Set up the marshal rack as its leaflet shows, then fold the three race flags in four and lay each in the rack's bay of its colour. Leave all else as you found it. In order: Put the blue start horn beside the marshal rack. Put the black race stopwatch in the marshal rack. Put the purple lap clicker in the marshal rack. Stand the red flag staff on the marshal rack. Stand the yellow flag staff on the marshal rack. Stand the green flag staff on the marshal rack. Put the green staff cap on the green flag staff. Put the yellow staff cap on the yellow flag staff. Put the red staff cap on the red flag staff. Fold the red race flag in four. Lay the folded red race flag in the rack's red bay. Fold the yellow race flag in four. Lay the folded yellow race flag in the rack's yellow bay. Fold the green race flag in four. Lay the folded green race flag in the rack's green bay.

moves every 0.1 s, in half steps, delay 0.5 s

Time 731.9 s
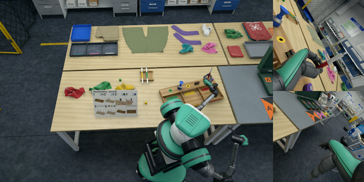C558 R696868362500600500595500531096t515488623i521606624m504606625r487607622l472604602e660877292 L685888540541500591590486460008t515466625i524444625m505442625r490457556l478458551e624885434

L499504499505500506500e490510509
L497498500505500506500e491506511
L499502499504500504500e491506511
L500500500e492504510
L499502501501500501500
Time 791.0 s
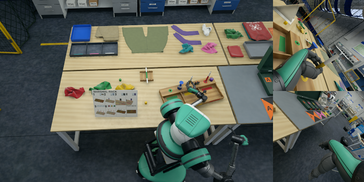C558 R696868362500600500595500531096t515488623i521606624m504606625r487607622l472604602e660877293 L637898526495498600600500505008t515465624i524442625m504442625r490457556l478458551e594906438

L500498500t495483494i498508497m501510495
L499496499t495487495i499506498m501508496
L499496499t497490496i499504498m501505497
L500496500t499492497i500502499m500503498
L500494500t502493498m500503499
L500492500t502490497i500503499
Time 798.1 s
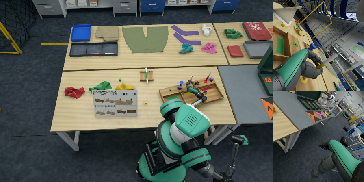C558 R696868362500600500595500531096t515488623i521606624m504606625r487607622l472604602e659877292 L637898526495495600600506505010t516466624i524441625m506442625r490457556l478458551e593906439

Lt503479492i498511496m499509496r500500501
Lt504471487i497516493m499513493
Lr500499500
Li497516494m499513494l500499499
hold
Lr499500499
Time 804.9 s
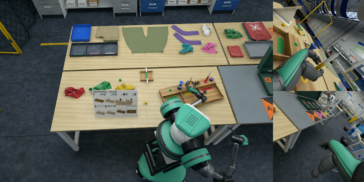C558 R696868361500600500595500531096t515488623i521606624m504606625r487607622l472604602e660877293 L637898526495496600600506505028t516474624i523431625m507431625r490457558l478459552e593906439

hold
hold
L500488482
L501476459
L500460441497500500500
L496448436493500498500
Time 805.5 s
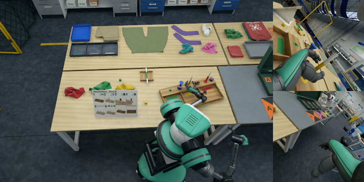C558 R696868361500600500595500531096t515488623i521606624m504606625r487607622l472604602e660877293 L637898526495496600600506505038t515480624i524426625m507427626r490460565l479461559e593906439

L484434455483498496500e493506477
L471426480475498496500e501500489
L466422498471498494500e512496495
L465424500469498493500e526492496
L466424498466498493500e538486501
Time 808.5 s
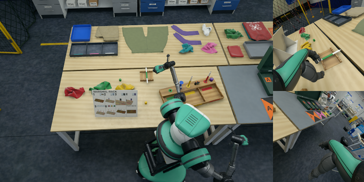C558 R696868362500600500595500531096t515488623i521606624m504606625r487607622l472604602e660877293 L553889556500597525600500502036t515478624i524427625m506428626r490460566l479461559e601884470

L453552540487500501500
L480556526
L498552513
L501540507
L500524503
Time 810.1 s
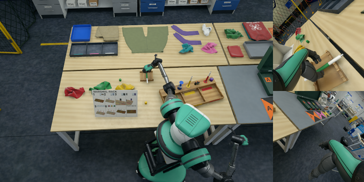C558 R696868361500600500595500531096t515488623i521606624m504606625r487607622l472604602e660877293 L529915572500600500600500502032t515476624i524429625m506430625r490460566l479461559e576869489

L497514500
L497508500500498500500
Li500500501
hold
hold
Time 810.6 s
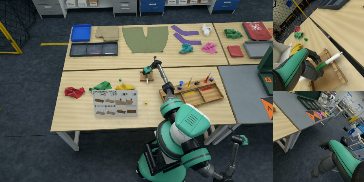C558 R696868362500600500595500531096t515488623i521606624m504606625r487607622l472604602e660877293 L528922572500600500600500503026t515473624i524432625m506432625r490460566l478461559e573870489

hold
Lt500494500i500506500m500505500
Lm500510500
Lt500494500i500506500m500507501
Lt500495500i500505500m500505500
Lt500495499i500504499m500501499
Lt501487496i499508498m500506497r500500498l501500498
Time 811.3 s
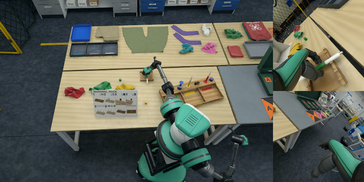C558 R696868362500600500595500531096t515488623i521606624m504606625r487607622l472604602e660877293 L528924572500600500600500504028t515475625i524432626m506431625r490460566l478461560e572869489

Lt501484495i499508497m500507497r500500497
Lt501486495l501500497
Lm499507497r500500497
Lt501488496r500500497l500500498
Lm499506498r500500497l500500498
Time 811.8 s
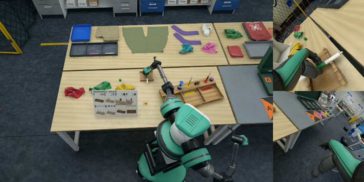C558 R696868362500600500595500531096t515488623i521606624m504606625r487607622l472604602e660877293 L528924572500600500600500504012t515467625i524440626m506440625r490460566l478461560e572869489

L500496500m500506498r500500497l500500498
L500488500r500500497l500499498
L500476500
L500462500t501489496i498506498r500499498l500499498
L500450500t501490497m500505498l500499498
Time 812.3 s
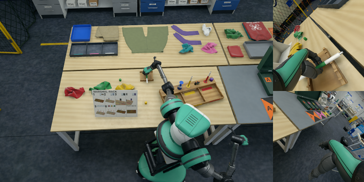C558 R696868362500600500595500531096t515488623i521606624m504606625r487607622l472604602e660877293 L528924572500600500600500504009t515465624i524441625m506441625r490460562l479460556e572869489

L500436500r499499498e506492503
L501428499501500501500r499499499l500499498
L513434488514502501500
L530448473527502500500
L540458464534502502500r500498499
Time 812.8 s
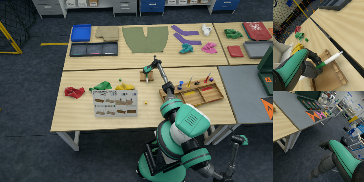C558 R696868362500600500595500531096t515488623i521606624m504606625r487607622l472604602e660877293 L528918572500600500600500504009t515465624i524441625m506441625r491460558l479459553e573869489

L540456464534500502500
L537456467534500502500
L534456469534500502500
L534458469534500502500e540538448
L536460468534500502500e535536447
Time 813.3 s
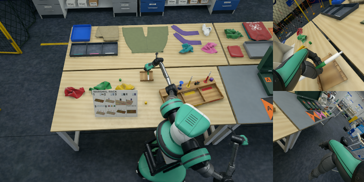C558 R696868362500600500595500531096t515488623i521606624m504606625r487607622l472604602e659877292 L532903570500599513600500503009t515465624i523441625m507441625r490459557l478458551e582873486

L537460467535502500500e533532444
L537460467535502500500e533528444
L536460465534500502500e529528442
L537466464534498502500
L539472460532494503500
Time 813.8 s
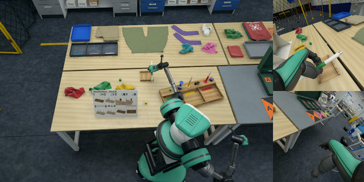C558 R696868362500600500595500531096t515488623i521606624m504606625r487607622l472604602e660877293 L541892562499591542600500503009t515465624i523441625m507441625r490457556l478458550e596885473

L539478457532492503500
L541478455532490503500i500505499
L541478455534490505500
L541480455534490505500e480534427
L541482455534490505500e451544434
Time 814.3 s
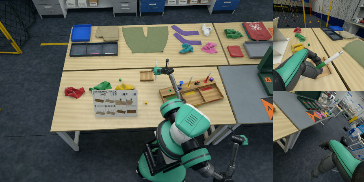C558 R696868362500600500595500531096t515488623i521606624m504606625r487607622l472604602e660877293 L550881554498574568600500503009t515465624i523441625m507441625r490457556l478458550e604893458

L539482457532490506500t502491498e434544444
L539484457531490504500i499504499e430538452
L542482457532490503500t501492498m499504498e427530464
L543482458534490505500t501493498i499503499e426526475
L542484457534490505500t500495499m499503499r500500501l500500501e424520485
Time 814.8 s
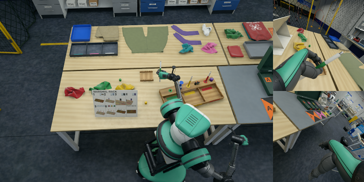C558 R696868361500600500595500531096t515488623i521606624m504606625r487607622l472604602e660877293 L560875543489551585599502512009t515465624i524442626m507441625r490457556l478458550e606900438

L545492454531492504500i500503499m500502499l500501502e424516493
L552506445525496504500t500496499r500501502e418512496
L560524435518498505500i500502499m500501499r500501502l501501502e415508498
L560532430515500505500r500501502l501501502e422504506
L554534435515500505500t501496499i499501500r500501502l501501502e449500497
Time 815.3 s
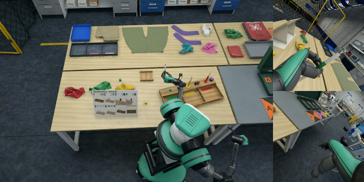C558 R696868361500600500595500531096t515488623i521606624m504606625r487607622l472604602e659877293 L571869532479524595598501521010t516466624i524441626m506441625r490457556l478458550e589909427

L539540454511500503500t501495498i499502499m500502499e474500486
L524546476t501493498i499503499m500503499e490498482
L512548492i499504499r500499499l500499499e489500488
L504542499t501491497i499505498m500504498r500499498e483500502
L500526500500500500500t501488496i499507498m500505498l500499498e485500508
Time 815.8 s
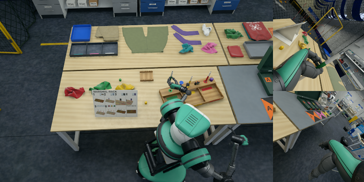C558 R696868361500600500595500531096t515488623i521606624m504606625r487607622l472604602e659877292 L584872516476504597597500524011t515466625i524441625m506440625r490458559l479460553e569911425

Lt501489497r500499498l500499498
Lt501488496m500506498r500499498
hold
hold
Lt501490497i499505498m499505498l500500499e492498512
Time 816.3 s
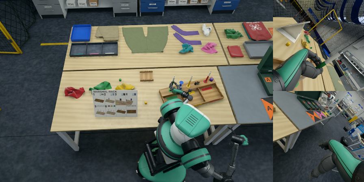C558 R696868361500600500595500531096t515488623i521606624m504606625r487607622l472604602e660877292 L589883512476500597597500524010t516465624i523441625m506441625r490458559l478459553e564911423

Lt501491497m499504498e475496536
Lr499500499e463492552
Le462488559
Lt501489496i499506498e466486555
Lt501487496m500505498
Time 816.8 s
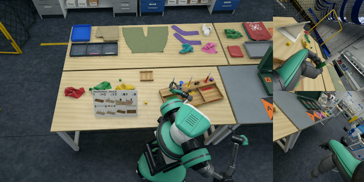C558 R696868361500600500595500531096t515488623i521606624m504606625r487607622l472604602e660877293 L589883512476500597597500524009t515465624i524441626m507441625r490457557l478458551e563911423

L500500500t501486496i499507498
Lm500506498
hold
Lt501488496
Lt501490497i499506498m500505498
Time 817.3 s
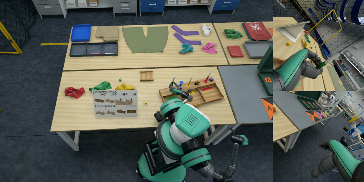C558 R696868362500600500595500531096t515488623i521606624m504606625r487607622l472604602e660877293 L589883512476500597597500524009t515465624i523441625m506441625r489457556l478458551e555909435

L500500500t501491497i499505498m500504498
L500504500500502500500t501492498
L500506500501506499500t501493498i499504499m500503499e494500481
L497510500501510499500t501492498e490502471
L496510498501510499500e487502471
L496510498500510500500
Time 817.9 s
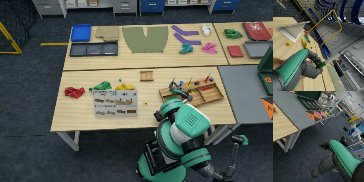C558 R696868362500600500595500531096t515488623i521606624m504606625r487607622l472604602e660877293 L589884512476500597597500524009t515465624i524441626m506441625r489457556l478458551e554909436

L497506497500508500500t501493498
L497506500500506500500t501494499r500500501l501500501
Lt501495499i500504499
L500502500i500503499m500502499r500501502l501500502
Lt500495498i500502499l501501502
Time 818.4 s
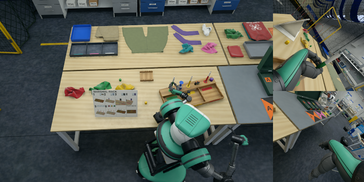C558 R696868361500600500595500531096t515488623i521606624m504606625r487607622l472604602e659877292 L589886512482499598598499518010t515466624i523441626m506441625r489457556l478458551e553909431

Lt500497498m500501499r500501502
Lt500497499i500501499r500501502l500501502
Lt501494499i499503499m499502499r500501502
L500500497t501489498i499505499m499504499r500500501
L500500494t502484495i499507498m499507498r500499499l500499499
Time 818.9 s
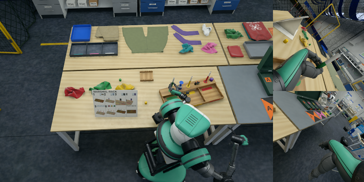C558 R696868362500600500595500531096t515488623i521606624m504606625r487607622l472604602e660877293 L588887512486499599599499514010t515466625i524442626m506441625r490457557l478459552e550909430

L499502496t502486495r500499498l501499498
L499504499t501489497m500506498r500499497
L500506500t501492497i499505498m500504498l500499498
L500506500t501494499i499504499r500499498
L500508500t501494498i499503499m500503499
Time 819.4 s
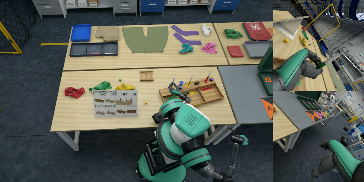C558 R696868362500600500595500531096t515488623i521606624m504606625r487607622l472604602e660877293 L589887511486499599599499514010t515466624i524441625m506441625r490459560l478460554e550909430

L500508500m500502499r500500501l501501501
L500506500t500495498r500501502l501501502
Lt500495499
Lt501493498m500503499r500501502
Lt501490498i499505499m500504499r500500499
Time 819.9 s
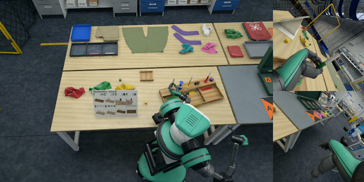C558 R696868362500600500595500531096t515488623i521606624m504606625r487607622l472604602e660877293 L589888511486499599599499514010t515466624i524442625m506441625r490457557l478458551e550909429

Lr500499498l500500499
L499502499t501491498
L497506500t501493498i500504499
L499512501t501495499i500503499m500503499
L499518501499500499500t501496499m500502499r500501502l500500501
